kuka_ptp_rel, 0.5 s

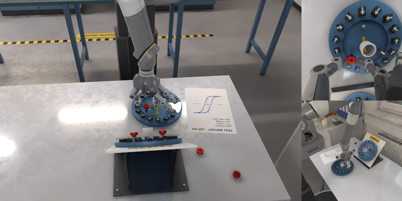R joints 19 68 11 129 39 -23 -110, 364 -30 797, 0 0 -100, 37 93 0, 33, tips 0 -29 176, 30 124 157, 0 27 178, -30 123 159. Torso joints 959. Base. Camera 1176 -184 1600, -71 15 -69, 20 98 1

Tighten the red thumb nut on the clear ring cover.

GRIP(6.6)
SET_thumb({thumb_x 0.0, thumb_y 15.7, thumb_z -4.8})
SET_index({index_x 0.0, index_y -7.1, index_z 5.5})
SET_middle({middle_x 0.0, middle_y -22.5, middle_z -6.9})
SET_ring({ring_x 0.0, ring_y -4.7, ring_z 4.6})
